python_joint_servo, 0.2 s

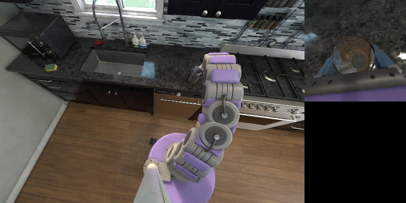R joints 23 19 -11 21 139 3 52, 756 -145 131, 67 -10 -74, -15 -99 0, 82. Torso joints 235. Base. Camera 38 149 848, 44 7 -89, 15 -99 0
arm.servo_j([0.401, 0.333, -0.196, 0.368, 2.428, 0.048, 0.910])
arm.gripper.move(0.082)
torso.move(0.235)
base.move(0.000, 0.000, 0.000)

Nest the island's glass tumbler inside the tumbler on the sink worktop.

arm.servo_j([0.406, 0.335, -0.201, 0.366, 2.432, 0.047, 0.910])
arm.gripper.move(0.072)
